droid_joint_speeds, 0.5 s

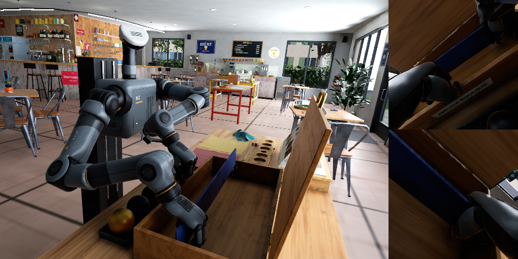R joints -4 46 13 110 43 -73 10, 516 -486 43, 0 0 -100, 100 -10 0, 2, tips 15 32 125, 24 51 124, 6 50 123, -13 55 121. L joints 94 1 -86 93 52 -87 110, 417 -269 99, 0 -1 -100, -99 10 0, 0, tips 34 -56 110, 25 -43 65, 6 -40 64, -13 -37 59. Torso joints 570. Base. Camera 656 -1014 495, -26 93 -26, 96 28 6

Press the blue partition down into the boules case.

[-0.01, 0.01, 0.03, 0.01, 0.02, -0.02, -0.01, 0.67, 0.003, -0.039, -0.001, 0.003, 0.034, 0.001, 0.000, 0.035, 0.002, -0.003, 0.030, 0.000, 0.05, 0.39, 0.21, 0.32, 0.12, -0.12, -0.15, 1.00, 0.008, -0.022, -0.018, 0.000, 0.000, 0.000, 0.000, 0.000, 0.000, 0.000, 0.000, 0.000, -0.003, 0.000, 0.000, 0.002]
